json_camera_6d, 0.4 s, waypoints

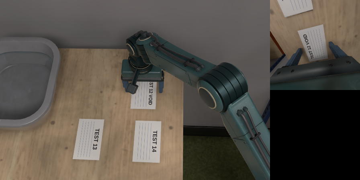R 27 -6 1120, 8 51 86, -99 -2 10, 92. Camera 977, -8 -51 -86
{"arm": {"position": [0.027, -0.006, 1.120], "rotation": [-0.070, 0.860, -0.506, -0.995, -0.021, 0.102], "gripper": 0.092}}

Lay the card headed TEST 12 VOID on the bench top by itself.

{"arm": {"position": [0.028, -0.003, 1.125], "rotation": [-0.062, 0.860, -0.507, -0.995, -0.011, 0.103], "gripper": 0.073}}
